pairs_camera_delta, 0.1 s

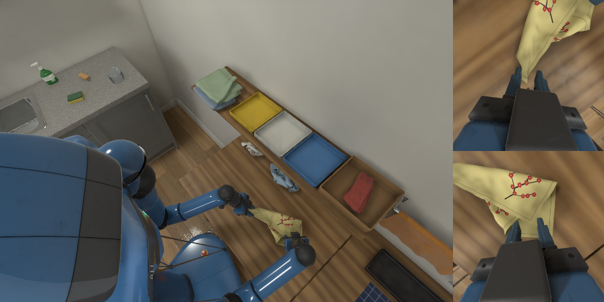R 295 398 1018, 7 13 99, 100 -8 -6, 36. L 121 296 1102, 54 51 67, -16 84 -52, 30. Base. Camera 1138, -9 -54 -84

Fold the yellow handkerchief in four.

R: position x=+3 y=-2 z=+12 rotation rx=-0.9 ry=-0.5 rz=-1.0 grip=+3 | L: position x=+6 y=+6 z=+8 rotation rx=-0.2 ry=-1.1 rz=-1.7 grip=+5 | base forward=+0 left=+0 turn_left=+0.0
